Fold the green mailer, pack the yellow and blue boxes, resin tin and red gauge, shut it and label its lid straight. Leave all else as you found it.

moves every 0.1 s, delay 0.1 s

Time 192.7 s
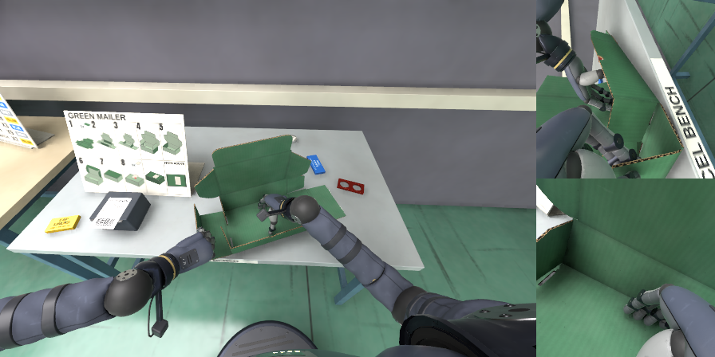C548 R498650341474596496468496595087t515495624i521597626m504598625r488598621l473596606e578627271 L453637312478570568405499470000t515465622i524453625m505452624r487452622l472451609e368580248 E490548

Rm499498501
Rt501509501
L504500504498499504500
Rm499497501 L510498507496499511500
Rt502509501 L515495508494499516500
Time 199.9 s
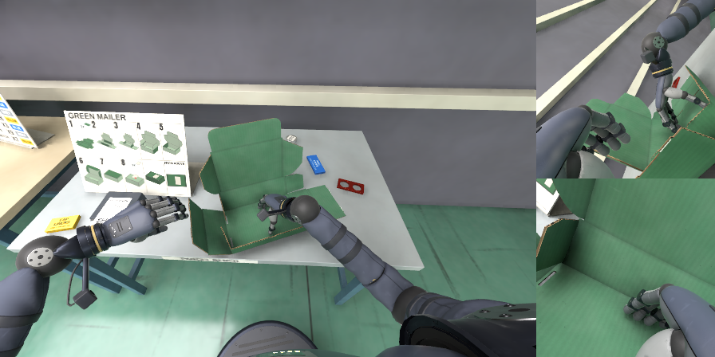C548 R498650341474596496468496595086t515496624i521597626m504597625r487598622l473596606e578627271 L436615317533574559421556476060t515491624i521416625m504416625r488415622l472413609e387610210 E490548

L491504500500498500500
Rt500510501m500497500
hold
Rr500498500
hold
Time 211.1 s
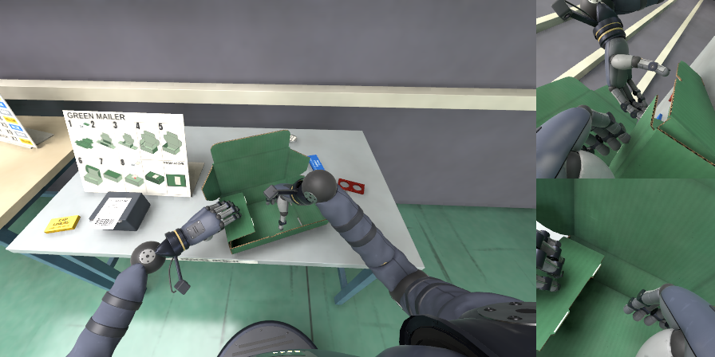C548 R507632331478596483469510595086t515496625i521597626m504597626r487598621l473596606e581624275 L470636330540567562428565476060t515491624i521416626m504416625r488415622l473413609e408626222 E490548

R509515486509499503500
R505516493509499503500
R502513499507500502500
R498508507505500502500
R496504513504500501500
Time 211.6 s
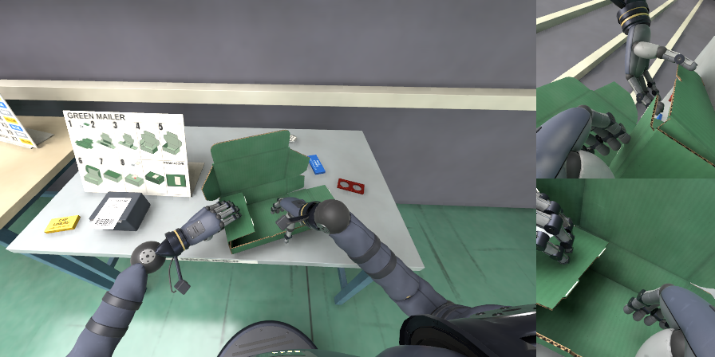C548 R509638329474596496468495595086t515496625i521597626m504597626r487598621l473596606e589625263 L470636330540567562428565476060t515491624i521416626m504416625r488415622l473413609e408626222 E490548

R495501514
R496500512
R497500509
R498501505 Li500505499
Lt500499500i500503499
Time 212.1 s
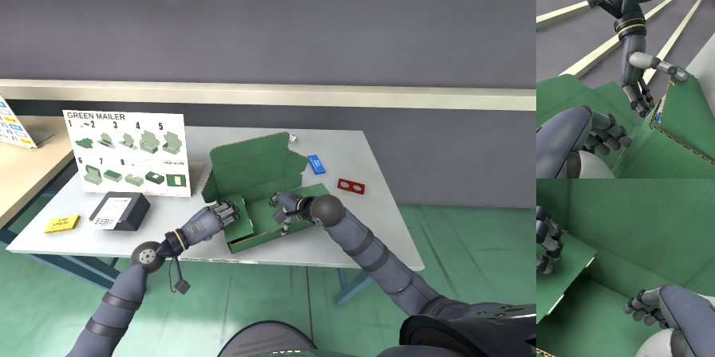C548 R507638334474596498468494595087t515495624i521597626m504597626r487598621l473596606e586625266 L469637330540567562428565476058t515492624i521421626m504416625r488415622l473413609e408626222 E490548

Li500502499
Li500501500
Rt499502500 Li500501500
Li500501500
Li501500500
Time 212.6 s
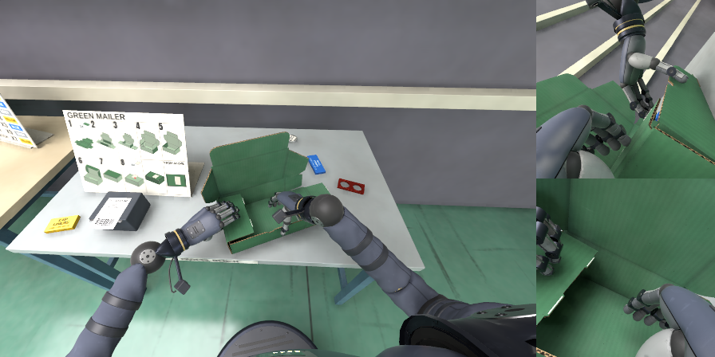C548 R507638334474596498468493595086t515496624i521597626m504597626r487598621l473596606e586625266 L469637330540568562428565476059t515491624i521419625m504416625r488415622l473413609e408626222 E490548

R500500500 Lt501499500i500499500
R500500499
Li500499500
R500500500
Rt500499500
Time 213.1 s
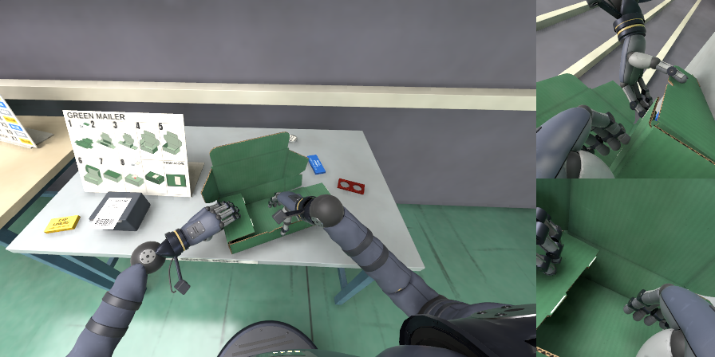C548 R507638334474596498468493595085t514497624i521597626m504597626r487598621l473596606e586625266 L469637330540568562428565476060t515491624i521416625m504416625r488415622l473413609e408626222 E490548

hold
hold
R501507499499499500500 Li501500501
R502516498497497500500 L500501500500500501500
R503522498496497499500 L501502500499499504500
R502523498496499498500 L502503501497498507500
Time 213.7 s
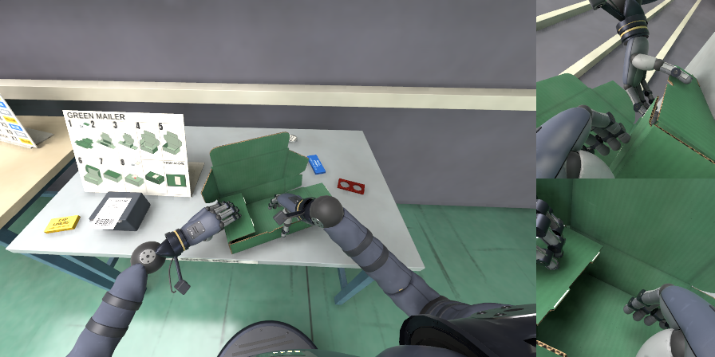C548 R508643333474596494466496594086t514496624i521597626m504597626r487598621l473596606e588625265 L469637330539568562427564476060t515491624i521415626m504416625r488415622l473413609e407626222 E490548

R501520499496500498500 L501504501498498506500
R500516500497500499500t501501500 L500507500
R500511501 L500510500500499500500i500502500
R500510500m500501500 L500511500500500498500
R500510500t500501500 L499509500i501503499
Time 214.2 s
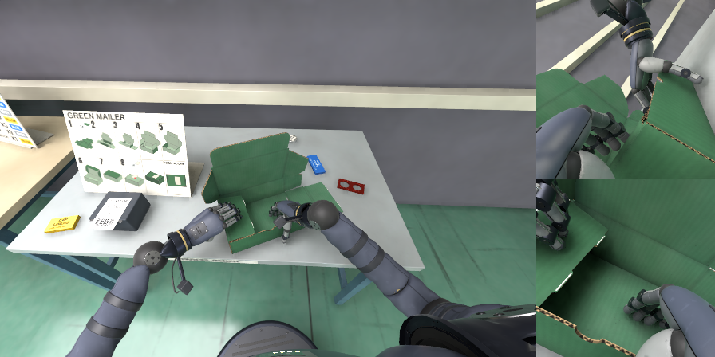C548 R508650333475597491466500594086t515496624i521597626m504596625r488598621l473596606e587625264 L469640330533571562425560472061t515491624i521414626m504416625r488415622l473413609e407626222 E490548

L500506501500500500500i501504499
Rm499503501r500500501 L500504502
Li501505500
Rr499501501
Rt499501501m499504501 Li501505501
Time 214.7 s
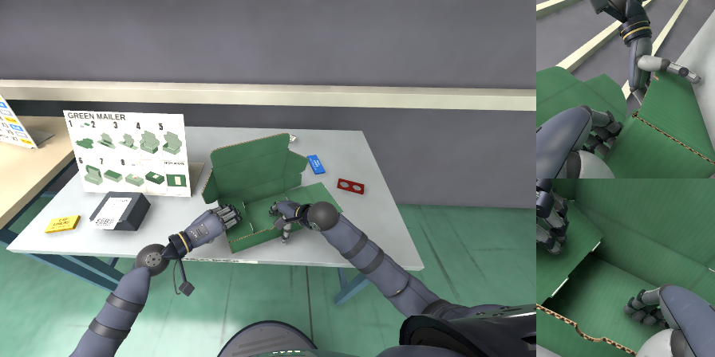C548 R508650334476597492466499594085t516496624i521597626m504596625r488597622l473596606e587625264 L469641330534570562425560473060t515491624i521414625m504416625r488415622l473413609e407626222 E490548

L499502501498500505500
Rm499505500 L497502501496500510500
Rr499501500 L496501502494500514500
Rm499505500 L497501501494500516500i501505500
Rt499500500m499505500 L497501501494500516500
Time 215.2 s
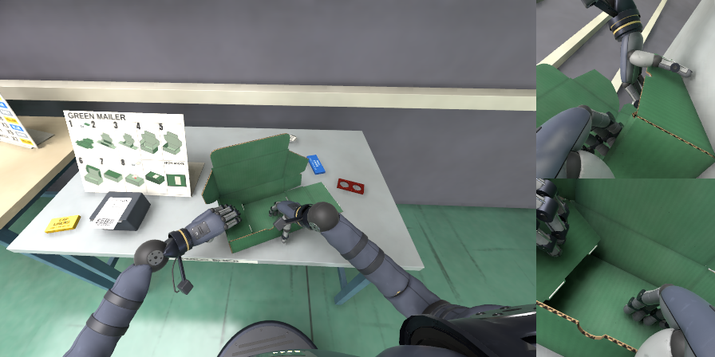C548 R508650334475597493466499594086t515496625i521597626m504597625r488598622l473596606e587625264 L468642330522578558417546470060t515490624i521415626m504416625r488415622l473413609e406626226 E490548

L497502501494500515500
Rt500500499 L498502501494500515500
L498501501494500515500i500505500
L498501502493500516500
L498502502493500516500
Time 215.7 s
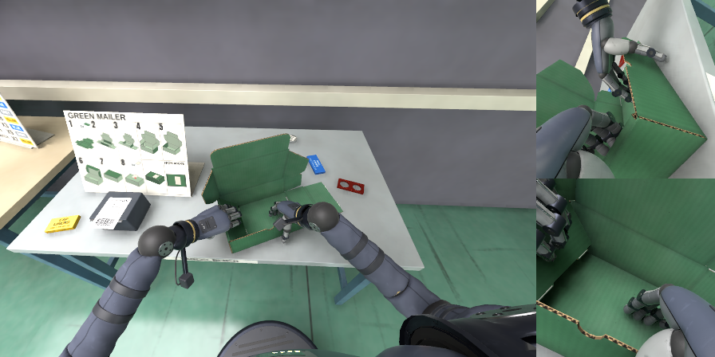C548 R508650334476597493466498594086t515497624i521597626m504598625r488598622l473596606e587625264 L466641329499587550408518466060t515490624i521415625m504416625r488415622l473413609e408626235 E490548

L498502502495500511500i500506500
L498503501498500505500
R500509500496500499500
Rr498501500
Rm498504501 L498504502
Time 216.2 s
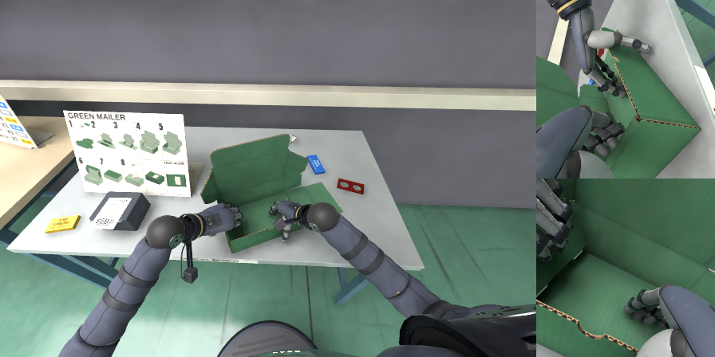C548 R508650333476597493466498594086t515496624i521597626m504598625r488598621l473596606e587625264 L465641329488588546406505465060t515490624i521415625m504416625r488415622l473413609e409626239 E490548

Lt500498500i500505500m500502500r500502500l500501500
Rm499503501 L498506502498500502500t500495500i500501500m500505500r500505500l500505500
Rt500500501m499503501 L498509502496500503500
L499510502497501503500t499495500i501501500m500501500r500505500l500504500
L499511502t499496500i501501500m501500500r500505500l500504500
Rr499500501 L498511502t500496500m501500500r500505500l500504500
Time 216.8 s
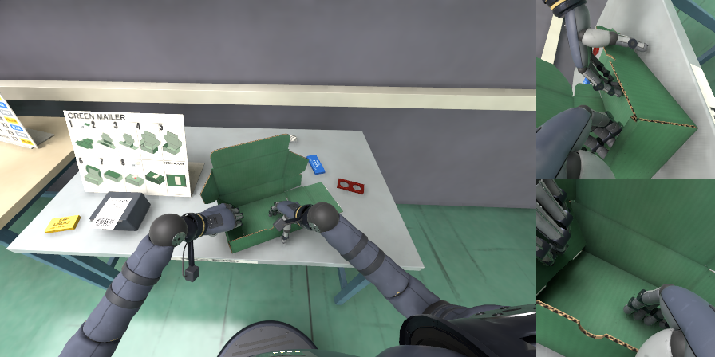C548 R508650333475597493465498594088t515495625i521597626m504598625r487598621l473596606e587625264 L465643329486589544406502465055t515484624i520412625m504416625r488422622l473419609e409626241 E490548

L498510501t500497500r500505500l500504500
Rm499502501 L498509501498500501500t500497500m500501500r500500499l500504500
Lt500497500m500501500r500499500l500504500
Lt500497500m500501500l500504500
Lt500497500i500503501m501500500l500504500
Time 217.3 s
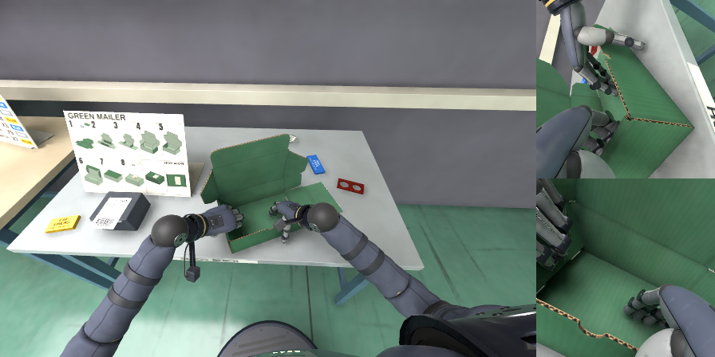C548 R508650333475597493466498594087t515496625i521597626m504598625r487598622l473596606e587625264 L466644329486589543406502465052t515480624i521411625m504415625r487422622l473426609e409626240 E490548

Lt500497500l500504500
Rt501501500 Lt500497500i501502500l500504500
Rt501501499m499501501 L498507502t500497500i501501500m500500501l500505500
Rr499499500 Lt500497500l500505500
Rt500501499 Lt500497500l500505500
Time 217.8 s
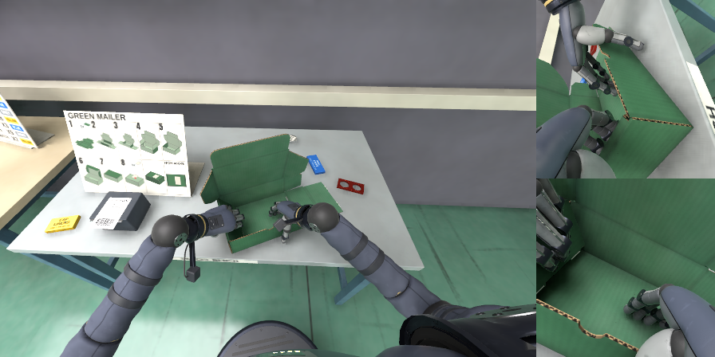C548 R508650334475597493466498594086t516497624i521597626m504598626r487598622l473596606e587625264 L466644329486589543406502465049t515475624i520409625m504413626r487421622l473433609e409626240 E490548

Lt500497500m500501500l499500500
Rm499502500 Lt500497500l500499500
Rt500499500r499500500 Lt500497500
Lt500497500r500501500
Rt499499501 L498505501t500497500
Lm500501500r500501500
Lt499498500
Rm499501501 Lt499498500
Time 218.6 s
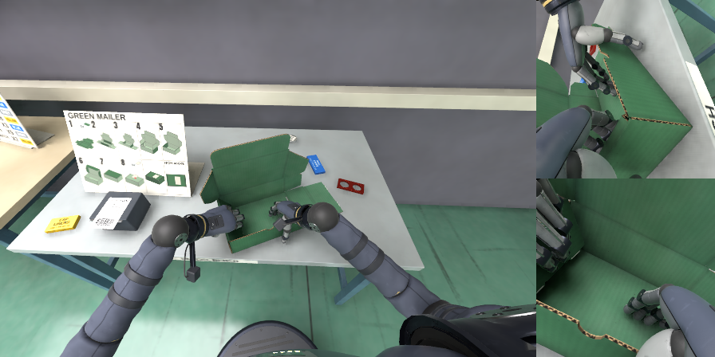C548 R508650333475597493466498594087t515495624i521597626m504598625r487598621l473596606e587625264 L465644329485589543406501465042t515468624i521409625m504413625r487421622l473432610e409626240 E490548

Lm500501500r501500500
Rt500501500 Lt500501500i500503501r501497500l500488500
Lt501496498i500507501m500502500l500483500
Lr500498500
Rt500501500 Ll500494499
hold
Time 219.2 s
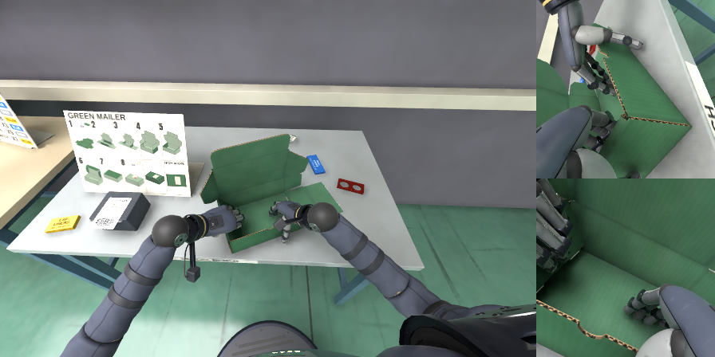C548 R508650333475597493466498594086t515496624i521597626m504598625r488598621l473596606e587625264 L465645329485589543406501465038t516464623i520409625m503413625r488418622l472416609e409626240 E490548

hold
hold
hold
hold
hold
Rm499501502
hold
Rr499500501
Rm499501501
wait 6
Rt500499500m499501500r500500499
hold
hold
hold
Rt500501501r500500501
Rm498501501
Rt501502500
R500509501m498500501
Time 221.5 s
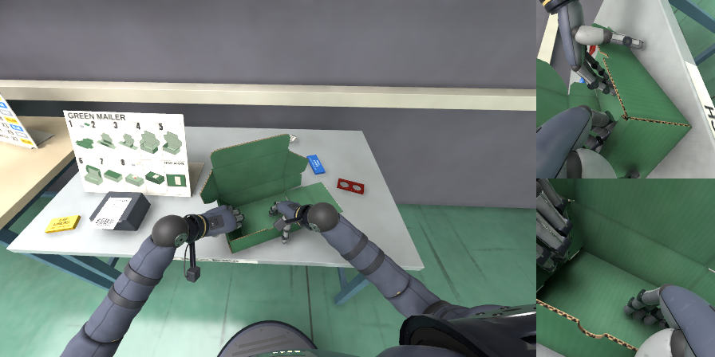C548 R508650333475597493466498594088t515495625i521597626m504598625r487599621l473596606e587625263 L465645329485589543406501465037t516464622i520409625m503413625r488418622l472415609e409626240 E490548

Rt500502500
Rt500501500
hold
hold
hold
Rt499500500
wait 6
Rm497501501
hold
hold
hold
hold
Rt500499500
hold
hold
hold
Rt500501500
hold
Rr501500500
hold
Rt500501501
hold
hold
Rt500502500
hold
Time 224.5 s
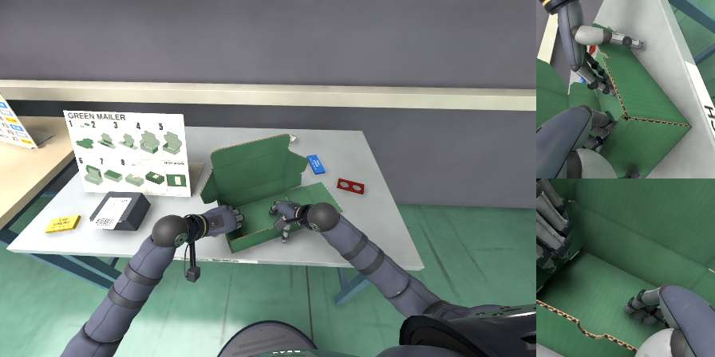C548 R508650334475597493465498594086t515496625i521597626m504598625r488598622l473596606e587625263 L465645329485589543406501465037t516464622i520409625m503413625r488418622l472415609e409626240 E490548

Rt500502500r499500500
hold
Rt500501500r499500500
hold
hold
Rm498501501
hold
hold
hold
Rt499500500
Rm499501501
hold
Rt500499500
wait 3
Rt500501500
hold
hold
L500505502
L501506502
L500507502
L500508502
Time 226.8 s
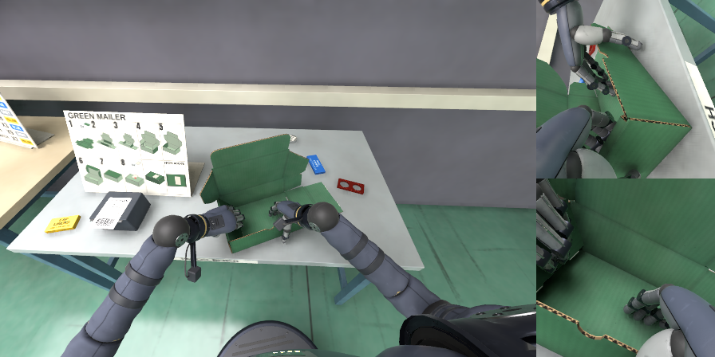C548 R508650334475597493465498594087t515496624i521597626m504597625r488598621l473596606e587625264 L466645329485589543406501465037t516464623i520411625m503414625r488418622l472415609e410626240 E490548

L499508502i501504500
L499507501
Rt501501500 L499507501
Rr499499501
hold
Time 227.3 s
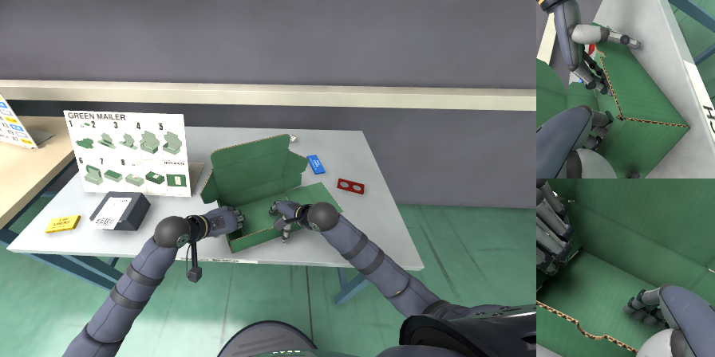C548 R508650334475597493466498594086t515496624i521597626m504597625r488598621l473596606e587625264 L466646330485589543406501465037t516464623i520410625m503414625r488418622l472415609e410627240 E490548

hold
hold
Rt499500500
hold
hold
Rm499502501r499500500
Li501505501
hold
Rr498500500
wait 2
R500511500 L496502500498500504500e502501501
R500513500t500499501 L492498498497500506500
Rr499500500 L491499498497500507500
Rm498503500 L490501499497500507500r500501500
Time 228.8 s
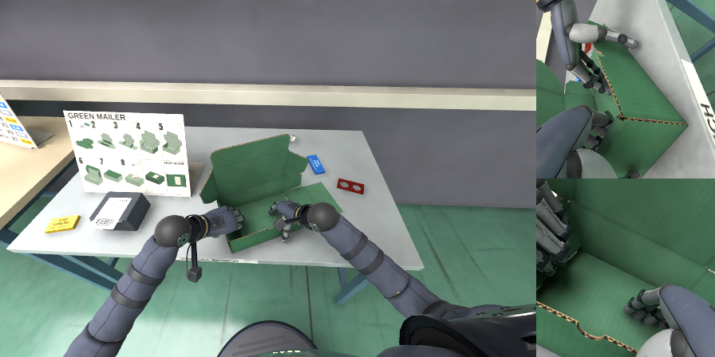C548 R507650334475597493465497594088t515495625i521597626m505598625r487598621l473596606e587625263 L464645329481589541406496465040t516464622i520407625m503411626r488417622l472415609e410626241 E490548

R499501502500500500500t500502500 L499501502500500500500r500501500
hold
Rt499502500m499499501
Rt499501499m501498500r501500500 Lt500497499
Lt500496499m500501500
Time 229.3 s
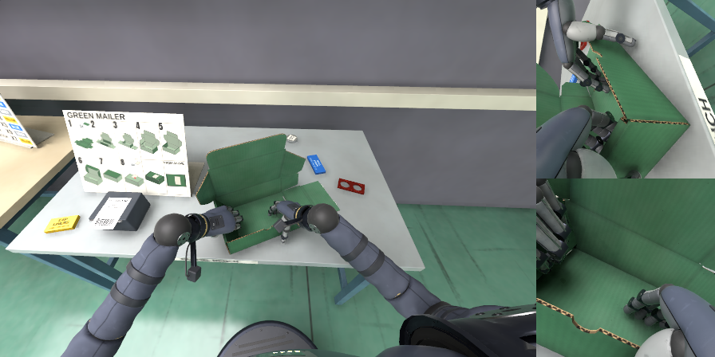C548 R508650334475597494465496594087t515496625i521597626m503600625r486598622l473596606e587625262 L464645328479589541407495465037t516464623i521411626m504414625r488418622l472415609e410626241 E490548

Rm501497500 Lt500495499i500505500
R500503499t500499500 Lt500494498i500506500m500502499r500501500
R500505499 L501501500t501493498l500501500
R500508499m501497500 Lt501493498i500506500
R500510499 Lt501492497i500507500m500501500
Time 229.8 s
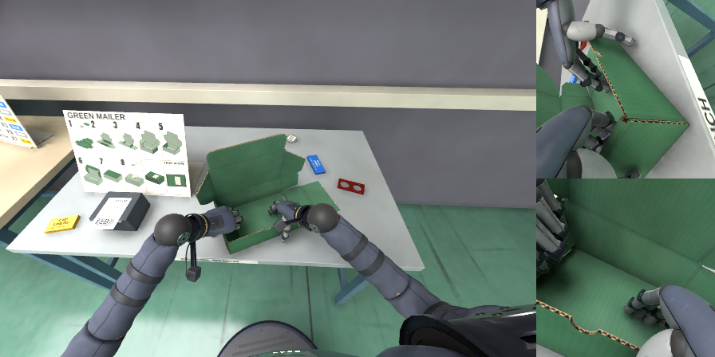C548 R508650334475597495466496594087t515496624i521597626m504599625r487598621l473596606e588625262 L464645329479589541407495465034t516463623i521412625m504416625r488419622l472416609e410626241 E490548

R500511499t501500500 Lt501490497m500502500
Rm500497501 Lt501489496i500508500
Lt502488496i500508500r500501500
Rm499497501 Lt502487495i500509500m501502500r500502500l500501500
Rr499501501 L500500501i500508500
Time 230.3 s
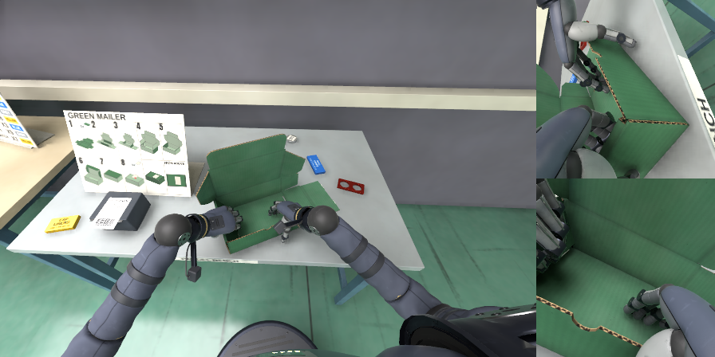C548 R508651334474597497466494594087t515496624i521597626m505598625r488598621l473596606e588626262 L464645329479589541407495465032t515463622i520414625m504417625r488419622l472416609e410626241 E490548

L499500500500499499500t501495498i500503500m500501500r500500499
Rm499497502 L497501499500498498500t500501500i500499500m499499500r500498500l500499500
L495501498t500503501i500498500m499498500r500496500l500497500
L493502497499499502500t500504501i500497500m500497500r500496500
Rt500501501 L492502498498500505500t500505501i500498500m500497500r500495500l500496500
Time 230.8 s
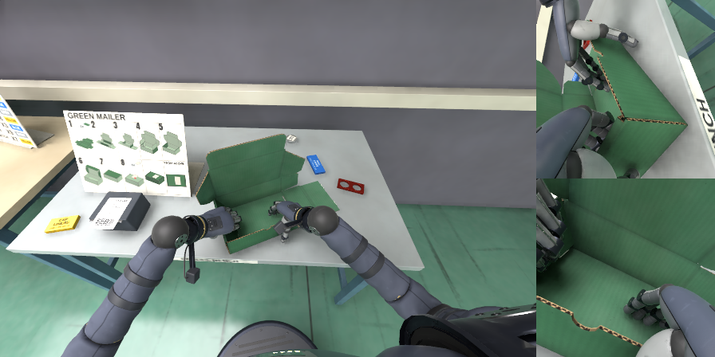C548 R507651334474597497466493594087t515496624i521597626m505598625r488597622l473596606e587626262 L463645328480589541407496463037t515463623i520409625m503414625r488417621l472415609e409626239 E490548

Rr498501500 L491501498497500507500t500519502i500493500m501493500r500491500l500492499
Rm498496501 L491501498497500507500t500526502i501493501m501492500r500491500
Rt499500500r498502500 L491501498496500507500t500522501i501495500m501494500l500498500
L493502499497500506500t500513499i502499500r500498500l500502501
Lt500506499i502500500m502501500
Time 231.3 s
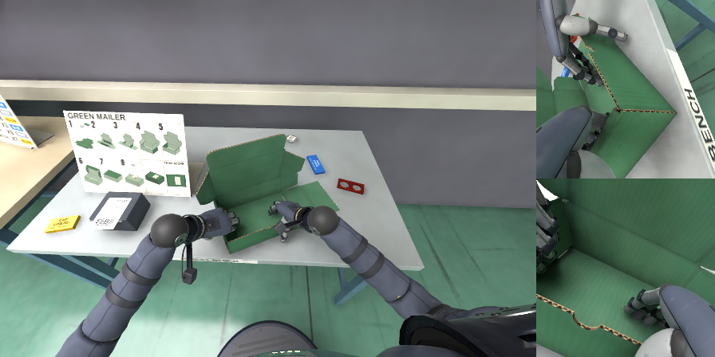C548 R507651334474597497465493594087t515496625i521597626m504598625r487598622l473596606e588626262 L459645326471588537408485463077t515490625i520396625m503400625r487406621l472407608e408625243 E490548

Li502501500
Lm501503500
Lt500501500i502502500m501504501
Rt500501499 Li502503500m501505501
Li502503499m501505501r500501500
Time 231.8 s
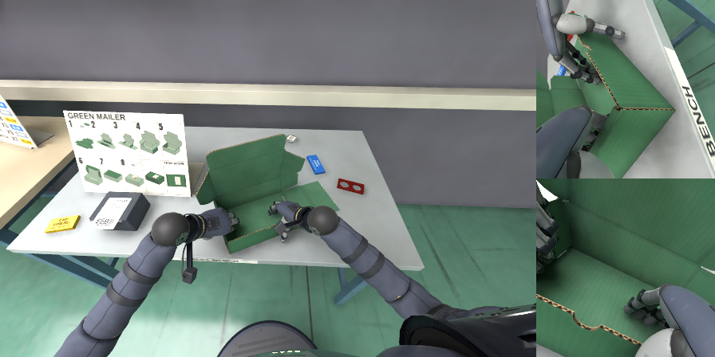C548 R507651334474596497465493594086t515496624i521597626m504598625r487598622l473596606e587626262 L459644326470588537408484463080t515494624i521396625m504401625r487406621l472409609e408625243 E490548

Rm499495501 Li501503499m501506501
hold
Li501505500m500507501
Rt500499500 Li500506501m500508500
Rr499503500 Li500507501
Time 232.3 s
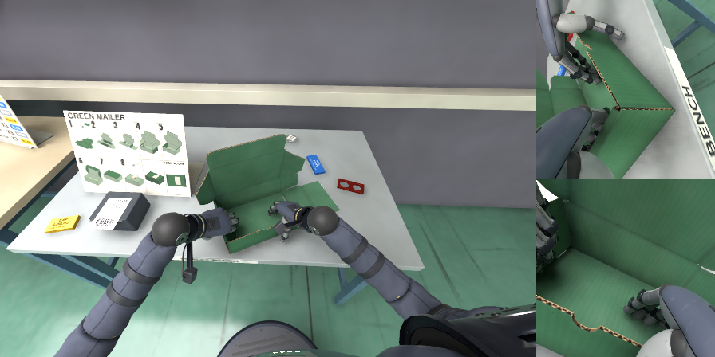C548 R507651334474597497465493594086t515496624i521597626m504598625r487597622l473596606e587626262 L459645326470588537408484463080t515494624i522397623m504402625r487406621l472409609e408625243 E490548

Li500507502m501508500
Lm501508500
Rt500500501 Li500507503m501509501
Li500508503r500502500
Lr500504500
Li500508502m501509500r500504500
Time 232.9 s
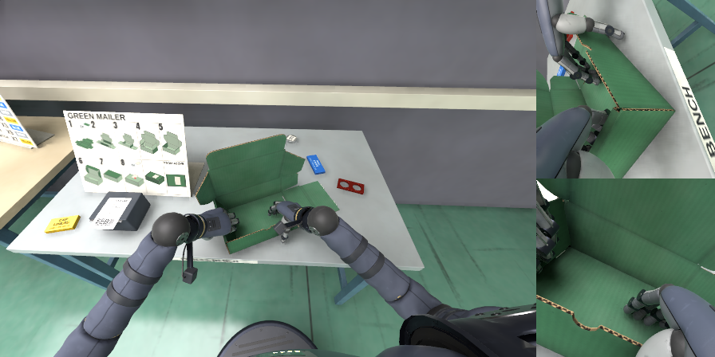C548 R507651334474596497465493594087t515495625i521597626m504598625r487599622l473596606e587626262 L459645326470588537408484463078t515494624i521399625m504404626r488409621l472409609e408625243 E490548

Li500508502
Rm499495501
Rt501501500 Lr500502500
hold
Rt501502500r499501500
Rm498494501 Lr500502501
hold
Rr499500500
Li499507501m501506499r500502500
Rt499501500
hold
Rr499500500 Li500506502m501505500
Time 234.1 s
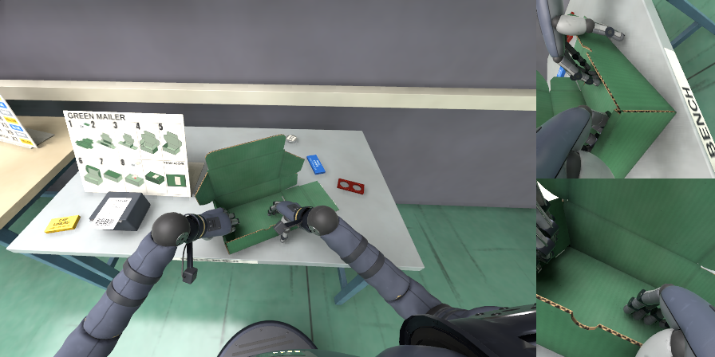C548 R507651334474596497465494593086t516496624i521597626m505598625r488599622l473596606e587626262 L459645326470588537408484464076t515494624i521401625m504405625r487411622l472409609e408625243 E490548

Rm497494501
hold
Rt499500500r499499500 Lm500504500r500502499
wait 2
Li500506500r501502500
R501510499
hold
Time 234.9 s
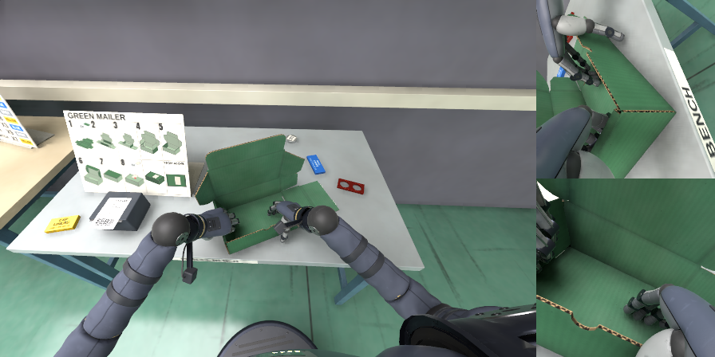C548 R507651334474596497465494593086t515496624i521597626m504597625r487599621l473596606e587626262 L459645326470588537408484464076t515494624i521401625m504405625r488411621l472409609e408625243 E490548

Lm501503501
hold
Lr500502501
Rm497495502r500499501 Li500506502
hold
Li500507502m500503500
R501510499
Rr500498500
hold
Lr500502500
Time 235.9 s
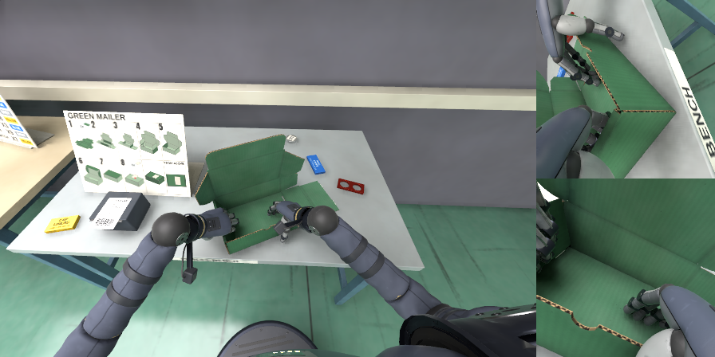C548 R507651334474596497465493593086t515496624i521597626m504597625r487598622l473596606e587626262 L459644326470588537408484464077t515494624i521400626m504405625r488411622l472409609e408625243 E490548

L496503501498499501500t500494500i500502500m500501500r500500499l500505500
L497501501496499501500i501500500m500500499
Rm497495501r500499500 L498500501495499503500t500495500i501500500m500501500l500505500
L497498501495499505500t500496500i500501500m500501500r500501501l500505500
L495497500496499506500t500496500r500501501l500506500
Rm497496501 L494497500497500507500m500501500l500505500
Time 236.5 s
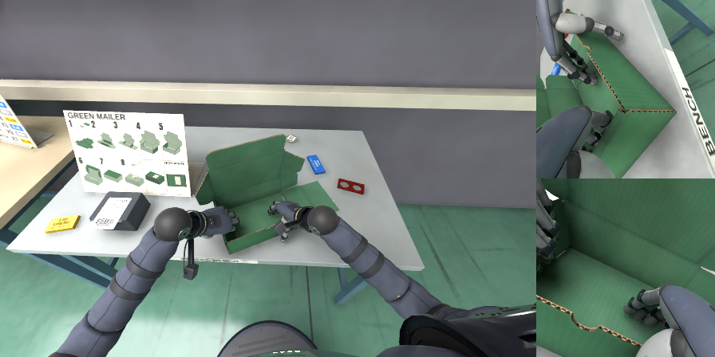C548 R507651334474596497465493593086t515496624i521597626m504597625r487597622l473596606e588626262 L459643326466589532409479464073t515487624i521397624m504402625r487409621l472418609e409625247 E490548

L493497499497500507500t500497500i500503501m500501500r500501500l500505500
Rr500500501 L492498499497499506500m500501500r501500500l500501500
L491498499498499505500t500498501r500501500
Rm497496501 Lt500498500m500502501r500501500
Lr500501500
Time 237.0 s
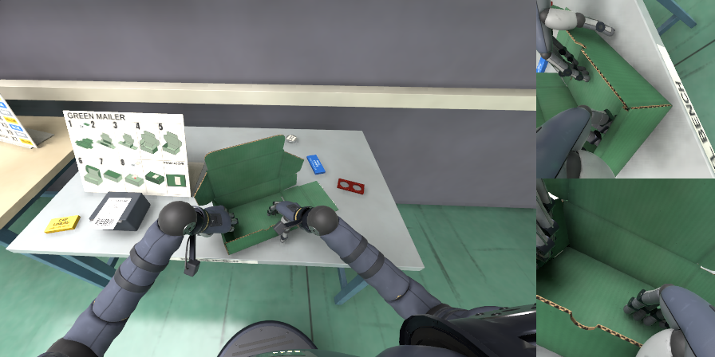C548 R507651334474596497465493593086t515496624i521597626m504597625r488598622l473596606e587626262 L457642325458586529412469465073t515483624i521393623m503397625r487405621l472419609e409624251 E490548

Rt501500500r499500500 Lm501502501
Lt500499500m501501500r500501500
hold
Rr499500500
Rm497497501 Lt499499500
hold
Lt500504500
Lt500497499i500511503m500504501r500500501l500484498
hold
Rt499500501r498500500 Lr500501500
Lr500501500
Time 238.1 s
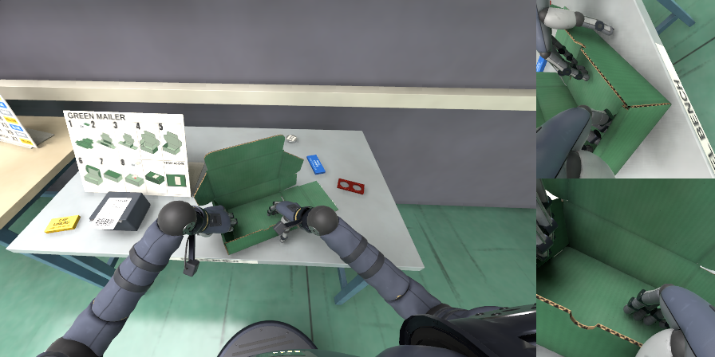C548 R507651334474596497465493593086t515496624i521597626m504597625r488598622l473596606e587626262 L457642325458586529412469465070t515479624i521393623m504396625r487403622l472405607e409624250 E490548

hold
Rt500502500 Lr500501500
Rr499499500
hold
hold
Rt500502500m497496502r499499500
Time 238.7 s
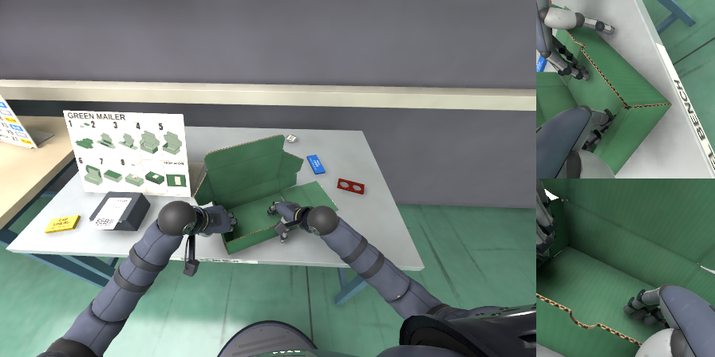C548 R507651334474596497465494593085t515497625i521597626m504598625r487598621l473596606e587625262 L457642325458586529412469465068t515478623i521393623m504396625r487404621l472405607e409624250 E490548

Rt500502499
hold
Rr500499501
hold
Rt500499500
hold
Rt500499501r501499500
hold
Rm496497501
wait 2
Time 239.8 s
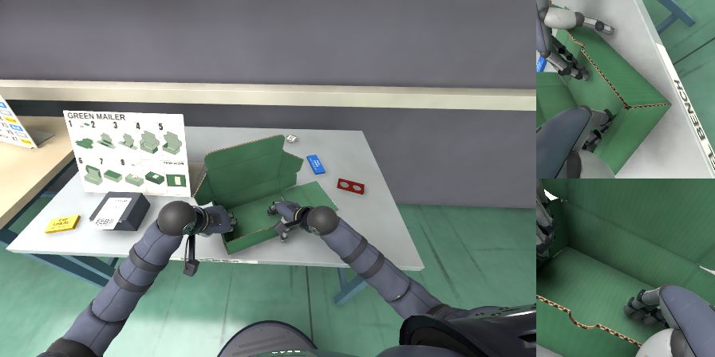C548 R507651334474596497465493593086t515496625i521597626m504597625r488598622l473596606e587626262 L457642325458586529412469465068t515478623i521393623m504397625r487404621l472405607e409624250 E490548

hold
Rm496497501
hold
Rr501500500
Rm496498501r500500501
Rr500501500
Rr499500500
hold
Rt500500499
hold
hold
Rt500499500
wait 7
Rt500501501
hold
Rm496497501
Rr499500500
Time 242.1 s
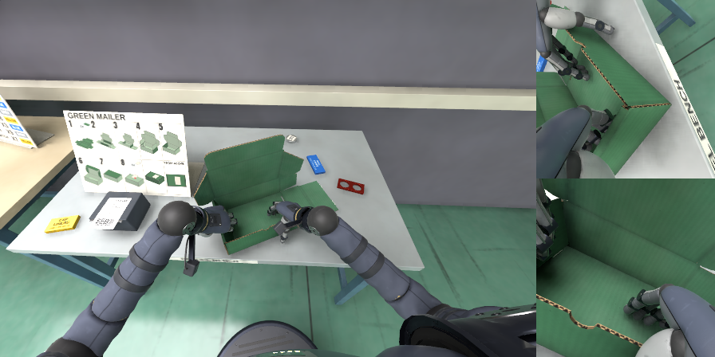C548 R507651334473596497465493593087t515496625i521597626m504598625r488598621l473596606e587626262 L457642325458586529412469465068t515478623i521393623m504397625r487404621l472405607e409624250 E490548

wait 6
Rt500501499
hold
Rm496497501
hold
hold
hold
hold
hold
Rt500500501
hold
hold
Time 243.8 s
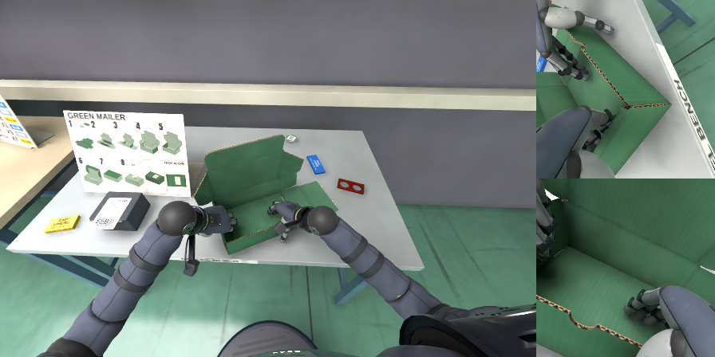C548 R507651334474596497465493593086t515497625i521597626m504598625r487598621l473596606e587626262 L457642325458586529412469465068t515478623i521393623m504397625r487404621l472405607e409624250 E490548

hold
Rt500499500
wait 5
Rt501501500
hold
Rr499501501
hold
hold
hold
Rt499500500
Rm498497502
hold
hold
Rm498497501r499500499
hold
hold
hold
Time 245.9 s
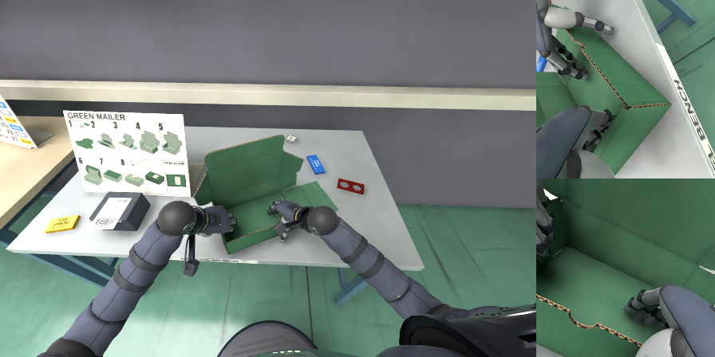C548 R507651334474596497465493593086t515496625i521597626m504597625r488599621l473596606e587626262 L457642325458586529412469465068t515478623i521393623m504397625r487404621l472405607e409624250 E490548

Rr501500500
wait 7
Rm498498502
hold
hold
Rt500500499m498498501
hold
hold
hold
Rr500499500
Rt500500501
hold
Rm497498502r499499501
hold
hold
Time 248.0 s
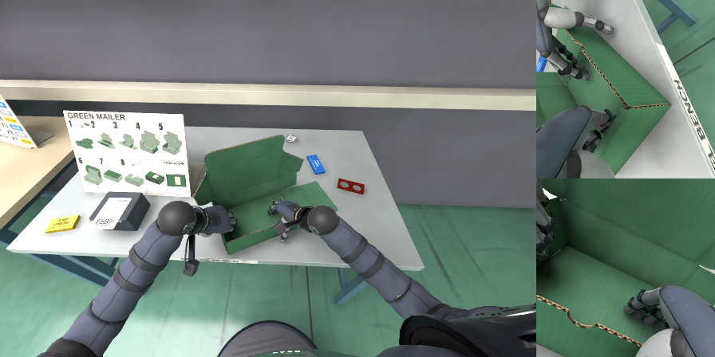C548 R507651334474596497465493593087t515496625i521597626m504597625r488598622l473596606e587626262 L457642325458586529412469465068t515478623i521394623m504397625r487404621l472405607e409624250 E490548

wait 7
Rt500501500
hold
Rr499499500
hold
Rm497498501
hold
hold
Rr500499500
hold
L498503501501500497500
L500504501503499493500
L502504502504499490500
Rm497499501 L504503503504500489500
